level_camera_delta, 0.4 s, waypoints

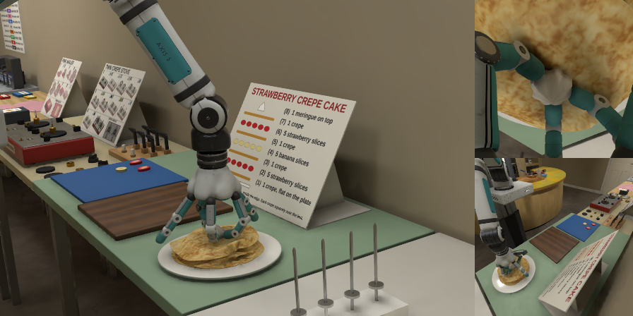R -69 501 1258, -1 100 0, 48 1 -88, 33, tips 0 -28 133, 105 -34 135, 13 18 133, -14 18 133, -108 -35 134. Base. Camera 544, -2 26 97, 100 6 0

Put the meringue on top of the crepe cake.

R500503498500500500496t500501499i500500500m499499499r502498499l500500500 B500500500
